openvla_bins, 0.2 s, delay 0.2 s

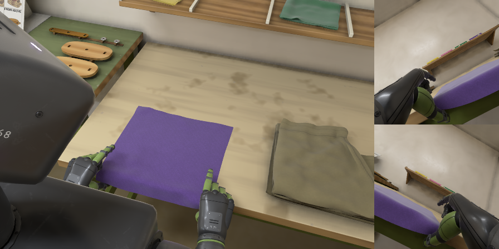R 48 168 829, 1 -22 98, 18 -96 -22, 61, tips 15 -5 125, 15 99 125, 7 43 74, -10 40 66, -21 39 60. L -208 111 877, 41 -13 90, -18 96 22, 61, tips 15 5 124, 15 -99 125, 7 -43 74, -10 -40 66, -21 -39 59. Base. Camera 696, 3 -73 -68

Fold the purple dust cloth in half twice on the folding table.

127 122 116 128 128 128 160 128 128 128 128 128 128 128 128 128 128 128 128 128 128 128 127 123 117 128 128 128 161 128 128 128 128 128 128 128 128 128 128 128 128 128 128 128 128 128 128
